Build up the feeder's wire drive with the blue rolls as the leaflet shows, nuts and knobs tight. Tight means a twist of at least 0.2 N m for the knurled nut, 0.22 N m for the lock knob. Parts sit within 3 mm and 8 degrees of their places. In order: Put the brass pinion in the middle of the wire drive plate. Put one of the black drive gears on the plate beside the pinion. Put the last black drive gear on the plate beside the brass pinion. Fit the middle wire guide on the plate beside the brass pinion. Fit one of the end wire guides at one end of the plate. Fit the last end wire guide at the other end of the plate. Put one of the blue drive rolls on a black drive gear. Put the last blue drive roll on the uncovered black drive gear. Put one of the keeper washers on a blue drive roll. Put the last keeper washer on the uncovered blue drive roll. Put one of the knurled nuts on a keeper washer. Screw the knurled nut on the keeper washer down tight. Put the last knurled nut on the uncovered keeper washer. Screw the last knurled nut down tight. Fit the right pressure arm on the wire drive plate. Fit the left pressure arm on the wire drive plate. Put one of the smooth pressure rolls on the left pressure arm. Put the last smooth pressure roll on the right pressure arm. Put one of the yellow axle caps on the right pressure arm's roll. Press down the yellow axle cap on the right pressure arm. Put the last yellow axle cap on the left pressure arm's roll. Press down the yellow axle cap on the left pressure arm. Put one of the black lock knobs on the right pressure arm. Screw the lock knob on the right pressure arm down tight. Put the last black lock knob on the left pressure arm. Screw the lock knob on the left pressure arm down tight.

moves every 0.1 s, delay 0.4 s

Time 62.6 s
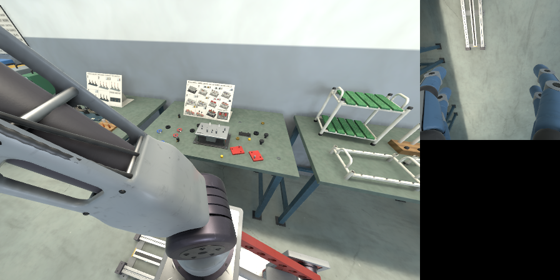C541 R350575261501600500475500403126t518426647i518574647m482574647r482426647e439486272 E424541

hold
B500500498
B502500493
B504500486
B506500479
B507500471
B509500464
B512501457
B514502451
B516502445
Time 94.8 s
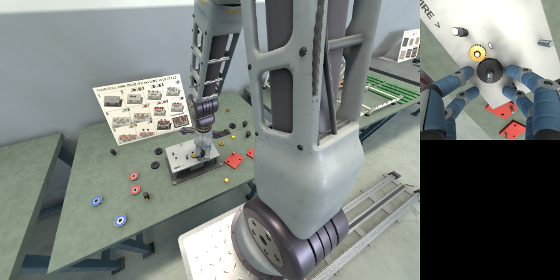C549 R494627343500600500510500600050t518467647i518533647m482529646r482473646e514479307 E476548

Rt500504499i500494499m500496499r500508499
R500499501t500509498i500487497m500488497r500515497
R500496501t500500501i500499500m500502500r500499500
R500490500t500497501i500503501r500496501
R498483499500501500500m500508502
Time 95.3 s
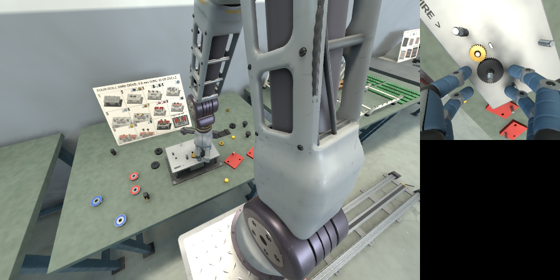C549 R494627343500600500510500600053t518466647i518535647m482531646r482465647e514479306 E476548

R489472499500507500500
R477465498500516500500r500499500
R460467496500529500500i500501500
R447476495499540500500
R438487494499547501500
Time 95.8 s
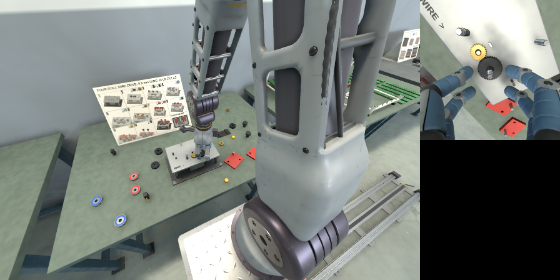C549 R494623343500600500510500599048t518467647i518532646m482532646r482468647e516477303 E476548

R435496493499550501500
R433507493500551501500
R433516494500552501500
R437527494499552501500
R442537495499552501500
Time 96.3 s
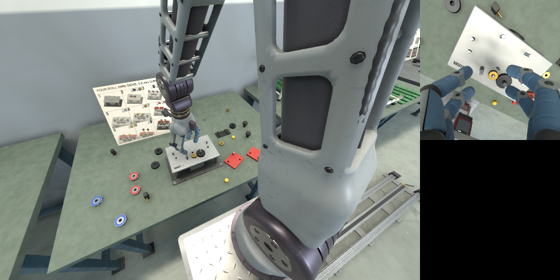C549 R477610342501600500552499586049t518467647i518533647m482533647r482467647e513475294 E476548

R454545496500545501500
R468547497500533501500
R483540499500519501500
R493529500500509501500
R499516500
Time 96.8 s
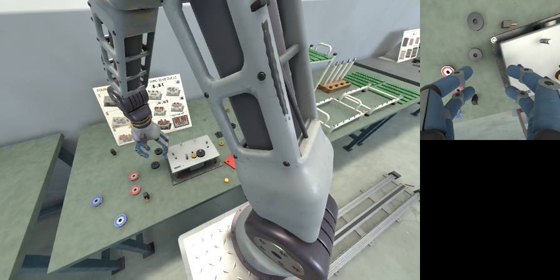C549 R442619338501600500600499506050t518467647i518533647m482533647r482467647e491485301 E476548

hold
hold
hold
R500503499
R501506498
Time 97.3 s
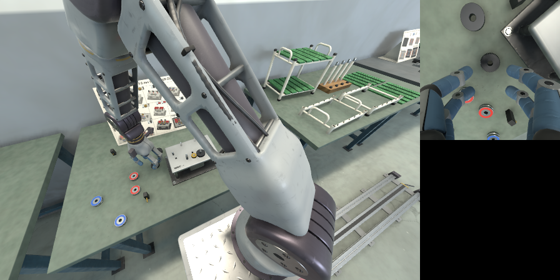C549 R433636337501600500596499473050t518467647i518533647m482533647r482467647e477496307 E476548

R501510498
R501512499
R500515499
R500515500
R500514500
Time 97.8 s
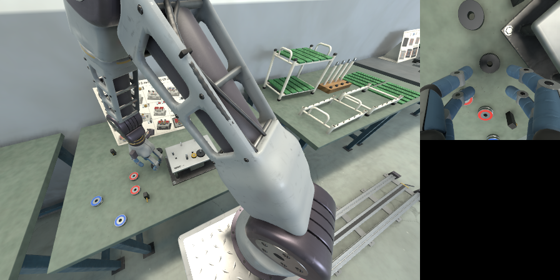C549 R433638337501600500596499473050t518467647i518533647m482533647r482467647e476497307 E476548

R500512500
R500509500
R500506500
R500503500
R500502500
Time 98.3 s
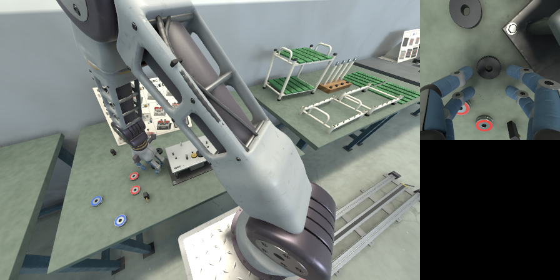C549 R433645337501600500596499473050t518467647i518533647m482533647r482467647e473500309 E476548

R500502500
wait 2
R500501500t500504500i500497500m500497500r500504500
Rt500505500i500495500m500495500r500505500
Rt500505500r500505500
R500500500t500505500i500495500m500495500r500505500
Rt500505500i500495500m500495500r500505500
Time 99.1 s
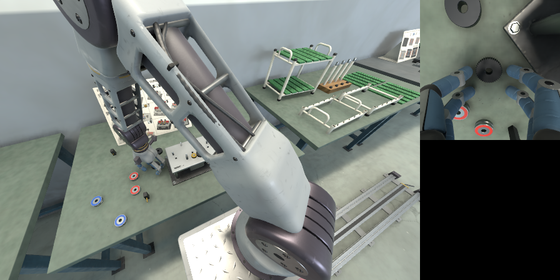C549 R433647337501600500596499473050t518467647i518533647m482533647r482467647e472502310 E476548

Ri500496500m500495500r500505500
Rt500507498i500490498m500491498r500510498
Rt500514495i500479493m500481493r500519493
R500499500t500517494i500476491m500479492r500521492
R500496500t500512496i500482494m500491497r500509497
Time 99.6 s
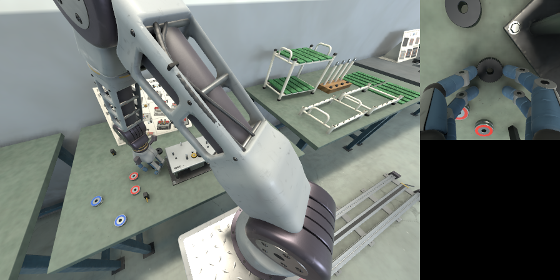C549 R433647337501600500596499473036t518474647i518527647m482526647r482474647e472502310 E476548

R500490500t500508497i500488496m500504502r500496502
R501483500t500506498i500492498m500511504r500489504
R504471499500499500500t500504499i500494499m500511504r500489504
R510459499500497500500t500503499i500496499m500509502r500491502
R521449498500495500500t500502499i500497499m500506501r500494501
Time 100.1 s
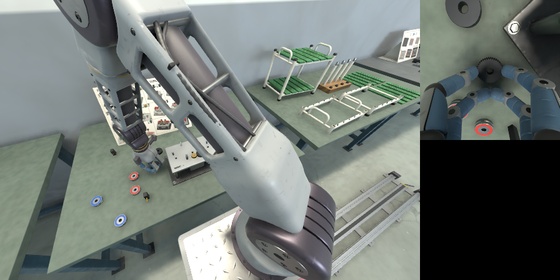C549 R433646337501600500596499473033t518476646i518525646m482508641r482493641e472502310 E476548

R532447497500494500500i500496499
R543450496500494500500t500506498i500491497m500497499r500503499
R551457495500494500500t500511497i500485495m500490497r500510497
R558468495500494499500t500515495i500478492m500484494r500516494
R560478494500494499500i500480494m500488496r500512496
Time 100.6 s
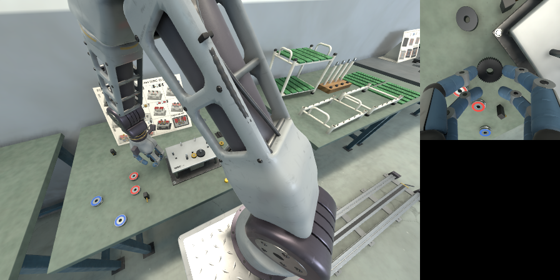C549 R437631336500600500597500477035t518475646i518526647m482521645r482480645e482491304 E476548

R554492495500495499500t500514496m500494498r500506498
R544503496500496499500t500511497i500485496m500503502r500497502
R526513498t500508499i500489498m500507504r500493504
R512514499t500506499i500491498m500509504r500491504
R502511500t500505499i500493499m500509503r500491503
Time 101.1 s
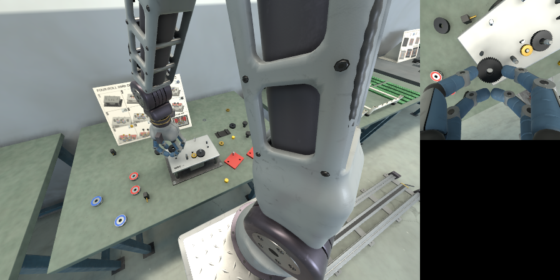C549 R466611333500600500599501488032t518476646i518525646m482508640r482493640e507476293 E476548

Rt500504499i500494499m500507502r500493502
R500500500t500503499i500495499m500506501r500494501
Rt500502499i500496499m500504501
Rm500503501r500497501
hold
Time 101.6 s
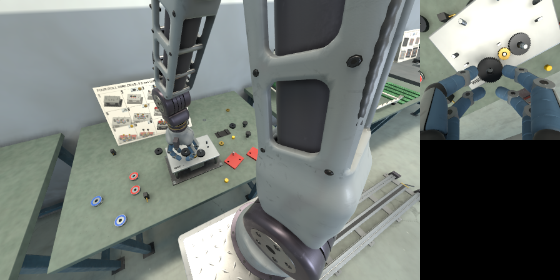C549 R475616333500600500600500490034t518476647i518526647m482517645r482483645e511475293 E476548

R500501500t500505499i500493498m500498499r500502499
R499502500t500506499i500491498m500496499r500505499
R500503500t500507499m500495499
R499504500500502500500m500497500
R499506500500507500500t500505499i500493498m500501500r500499500
R498508500500511500500t500503499i500494499m500503501r500497501
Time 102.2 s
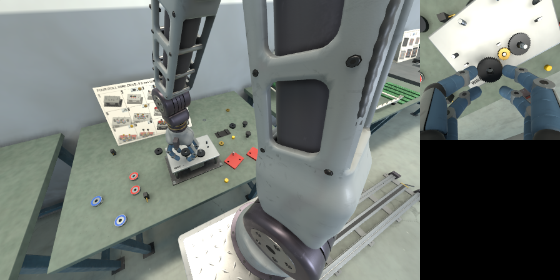C549 R475616333500600500600500490035t518475647i518526647m482522646r482478646e511475293 E476548

R498509500500513500500i500495499m500504501r500496501
R498510500500513500500t500503499i500496499
R498510501500512500500t500503499m500503500r500497500
R499510501500510501500t500502499i500497499
R499510500r500498500
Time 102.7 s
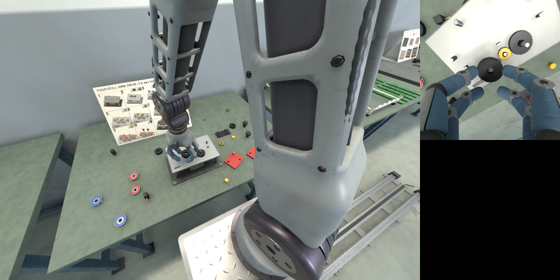C549 R475618333501600500598499482034t518476647i518526647m482519645r482481645e509476295 E476548

R500510500i500496499r500499500
R500509500t500506499i500492498m500496499r500504499
R500507500t500508498i500487497m500492498r500508498
R500505500t500508498m500492498r500508498
R500503500t500506498i500489497m500496499r500504499
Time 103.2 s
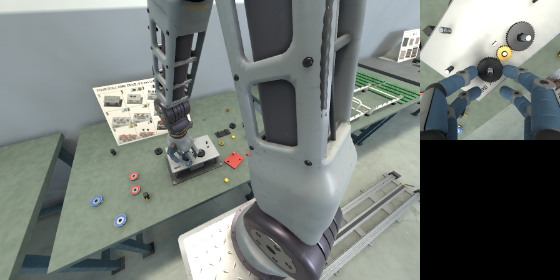C549 R474623333500600500594500465035t518475647i518526647m482523646r482477646e505478299 E476548

Rt500505499i500492498m500502501r500498501
Rt500504499i500494498m500504501r500496501
Rt500503499i500495499m500505501r500495501
Ri500496499m500504501r500496501
Rt500502500i500497500
